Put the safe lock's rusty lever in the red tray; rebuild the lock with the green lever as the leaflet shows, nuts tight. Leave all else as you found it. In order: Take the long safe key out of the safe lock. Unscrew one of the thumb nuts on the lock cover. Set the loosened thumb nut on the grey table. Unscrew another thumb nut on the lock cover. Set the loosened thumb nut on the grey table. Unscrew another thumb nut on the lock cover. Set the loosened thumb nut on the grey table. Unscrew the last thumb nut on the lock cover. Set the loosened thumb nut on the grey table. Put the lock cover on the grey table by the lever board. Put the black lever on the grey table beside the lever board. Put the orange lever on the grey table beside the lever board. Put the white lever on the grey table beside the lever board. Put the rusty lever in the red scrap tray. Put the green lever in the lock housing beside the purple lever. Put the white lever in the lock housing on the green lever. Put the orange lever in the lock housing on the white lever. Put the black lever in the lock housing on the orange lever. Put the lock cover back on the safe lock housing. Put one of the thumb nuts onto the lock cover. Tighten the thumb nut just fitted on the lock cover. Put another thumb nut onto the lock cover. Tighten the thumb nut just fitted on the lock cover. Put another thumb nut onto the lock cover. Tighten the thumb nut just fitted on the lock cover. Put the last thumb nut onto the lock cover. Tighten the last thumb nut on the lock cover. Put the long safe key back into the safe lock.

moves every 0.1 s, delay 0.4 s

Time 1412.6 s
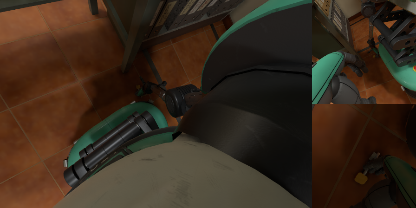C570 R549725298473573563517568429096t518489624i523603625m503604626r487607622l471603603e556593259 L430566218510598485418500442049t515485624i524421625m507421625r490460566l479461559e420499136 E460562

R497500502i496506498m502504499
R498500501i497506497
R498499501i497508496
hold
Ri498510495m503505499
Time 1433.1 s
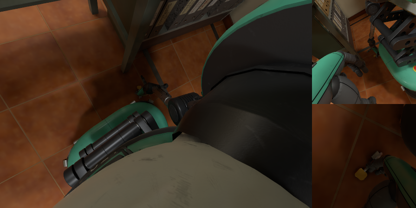C570 R551721299479571567508570429096t515488623i518609622m506606626r488607622l471604602e559592251 L430566218510598485418499442049t515485624i524421625m507421625r490460566l479461559e420499135 E460562

Ri501502499
hold
hold
hold
hold
hold
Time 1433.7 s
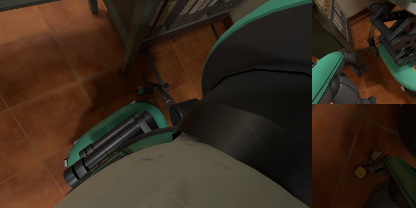C570 R551719298479571568508570429096t515488623i521601626m504607625r488607622l471604602e560592247 L430566218510598485418499442049t515485624i524421625m507421625r490460566l479461559e420499135 E460562

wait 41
R498499500500497500500
R497499500500493499500
R496498500501489499500
R495497500501487499500e509499501
R494497501501485499500e509499502
R493497501501484499500e507499502
R493497501501483499500e506500502
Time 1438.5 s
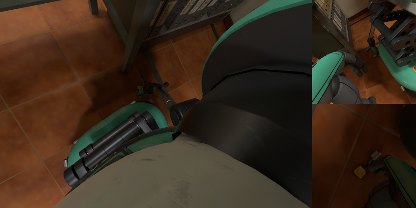C570 R549719298474571566515570430096t515488623i521602625m504607625r488607622l471604602e560592247 L430566218510598485418499442049t515485624i524421625m507421625r490460566l479461559e420499135 E460562

R493497501501483499500e507499502
R493497501501484498500e507500503
R493497501500484498500e506500503
R493497502500483499500
R493498502501483499500
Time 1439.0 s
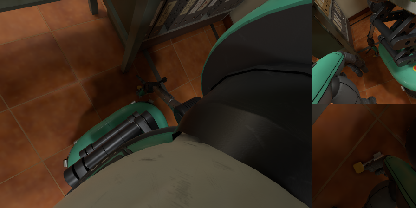C570 R545717299457570557536571439096t515488623i521602625m504607625r488607622l471604602e564591248 L430566218510598485418499442049t515485624i524421625m507421625r490460566l479461559e420499135 E460562

R493497502501484499500
R493497502501484499500
R493497502501483499500
R493497502501483499500
R493497502501483498500
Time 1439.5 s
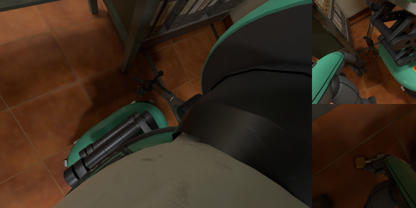C570 R541716299444571543554570454096t515488623i521602625m504607625r488607622l471604602e567591250 L430566218510598485418499442049t515485624i524421625m507421625r490460566l479461559e420499135 E460562

R492497502501484498500
R492497502501484499500
R492497501501484499500
R492497501500485499500
R493497502500486499500
